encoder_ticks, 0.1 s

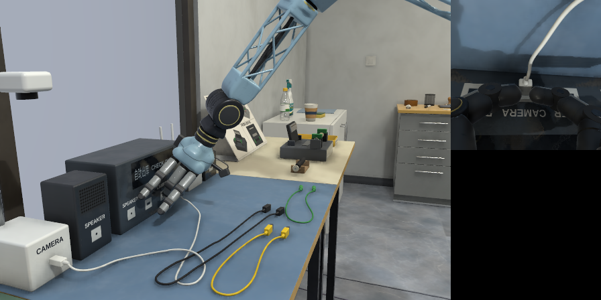R joints 39 54 21 94 -61 4 -50, 860 -310 47, 55 -6 -84, 18 98 4, 9, tips 0 -18 158, 30 126 155, 0 14 160, -30 124 157. Torso joints 506. Camera 603 678 382, 11 -97 -21, -99 -11 -1
2493,2667,2288,3119,1358,2098,1474,9,0,-18,158,30,126,155,0,14,160,-30,124,157,506

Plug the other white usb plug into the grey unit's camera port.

2497,2671,2297,3113,1358,2104,1470,0,0,-10,153,30,126,156,0,2,153,-30,126,155,506
